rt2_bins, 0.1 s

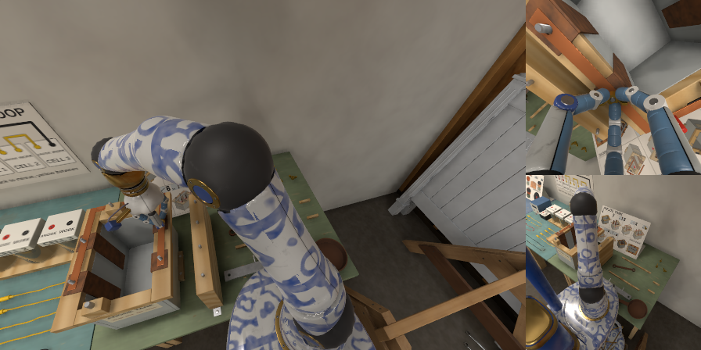R 406 324 229, 1 1 -100, 94 34 1, 11, tips 0 -14 146, 12 5 147, -10 9 146. Base. Camera 15 129 773, 64 -19 -74, -29 -96 0

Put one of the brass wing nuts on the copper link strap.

0 128 128 128 127 128 84 255 128 128 128 128 128 128 127 129 129 128 128 128
